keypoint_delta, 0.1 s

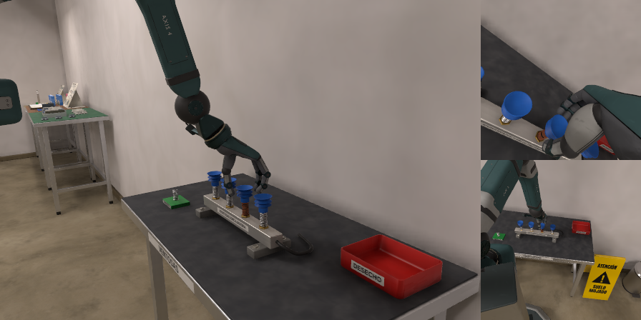R -3 295 893, 0 100 0, 95 0 30, 50, tips 15 15 125, 21 80 125, 4 79 125. Base. Camera 415, -1 24 97, 100 4 0

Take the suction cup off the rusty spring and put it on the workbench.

R500500500507500502494500498t500505500i500495500m500495500
